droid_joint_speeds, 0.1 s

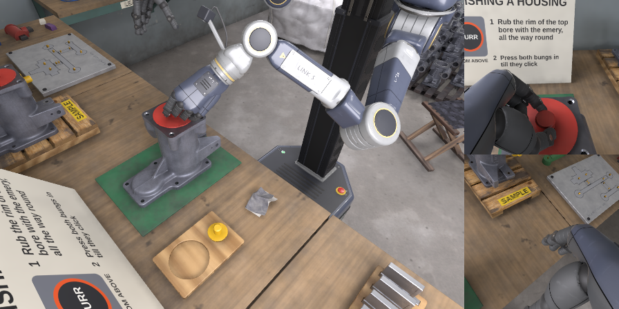R joints 56 99 -58 94 75 -112 99, 499 -294 269, 11 33 -94, 47 -85 -25, 96, tips 15 -12 123, 21 106 124, 4 106 125, -13 107 122, -28 104 102. L joints 11 71 -54 82 36 -74 81, 627 -50 201, 18 -59 -79, -97 -25 -3, 11, tips 15 -28 124, 16 -65 126, 7 -45 63, -10 -43 56, -22 -41 51. Torso joints 481. Camera 891 413 602, -47 -49 -73, -72 69 0

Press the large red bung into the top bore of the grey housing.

[-0.01, 0.02, 0.01, -0.03, 0.01, -0.01, -0.01, 0.00, 0.000, 0.000, 0.000, 0.000, 0.000, 0.000, 0.000, 0.000, 0.000, 0.000, 0.000, 0.000, 0.000, 0.000, 0.000, 0.04, 0.05, -0.09, -0.03, 0.06, 0.07, 0.03, 1.00, 0.000, 0.000, 0.000, 0.000, 0.000, 0.000, 0.000, 0.000, 0.000, 0.000, 0.000, 0.000, 0.000, 0.000, 0.000, -0.011]
